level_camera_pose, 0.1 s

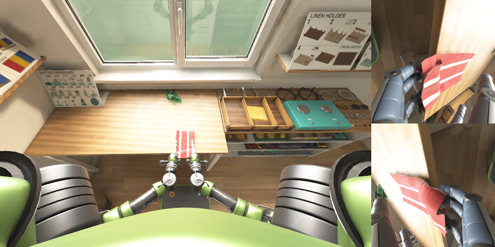R 38 841 267, -12 81 58, -7 57 -82, 102, tips 0 -97 132, 12 22 147, -12 22 147. L -58 840 267, 13 81 57, -6 -57 82, 101, tips 0 97 133, 12 -21 147, -12 -22 147. Base. Head 0 58. Camera 1646, 0 85 53, 100 0 0
R510710317488581558493557418102t500500500i500500500m500500500 L485710317513581557494443582101t500500500i500500500m500500500 B500500500 E500500

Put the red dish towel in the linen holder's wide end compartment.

R509710318488581558493557418101
